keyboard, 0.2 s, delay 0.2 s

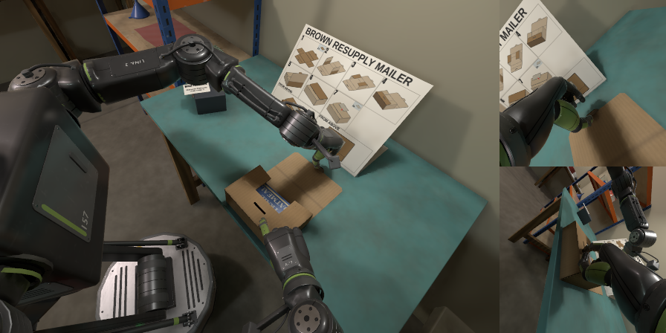R 86 541 178, 19 88 44, -42 -34 84, 0, tips 33 78 94, 29 110 121, 6 40 64, -10 38 59, -22 38 54. L 233 533 420, 12 99 6, -84 13 -52, 19, tips 15 -22 125, 15 -70 125, 6 -43 75, -9 -40 66, -21 -39 60. Base. Camera 591, 2 80 59, 100 -3 0

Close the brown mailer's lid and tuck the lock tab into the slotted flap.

L> d1 f7 w1 x1
